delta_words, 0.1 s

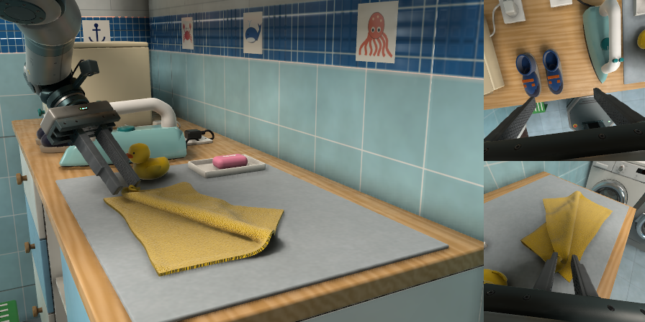R -207 252 846, 59 69 -42, -58 0 -81, 30. L -444 66 1248, 0 100 0, 45 0 -89, 128. Camera 287, 0 25 97, 100 1 0

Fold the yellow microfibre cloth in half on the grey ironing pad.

R right 1 up 40 away 5 ccw 1 tipleft 1 L right 0 tipaway 0
